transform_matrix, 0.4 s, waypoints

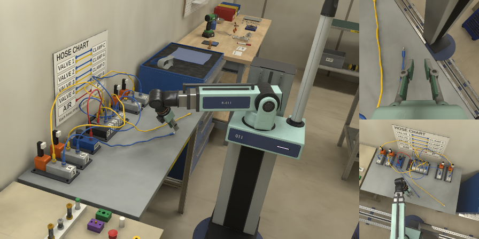R 89 -406 99, -51 30 -81, 51 86 0, 26. Base. Camera 1712 33 1020, -86 -22 -46, -30 94 12
matrix: -0.695 0.510 -0.507 0.089 0.410 0.860 0.303 -0.406 0.590 0.003 -0.807 0.099; gripper: 0.026
base: 0.000 0.000 0.000

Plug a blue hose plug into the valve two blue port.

matrix: -0.525 0.533 -0.664 0.030 0.331 0.846 0.418 -0.433 0.784 0.000 -0.620 0.053
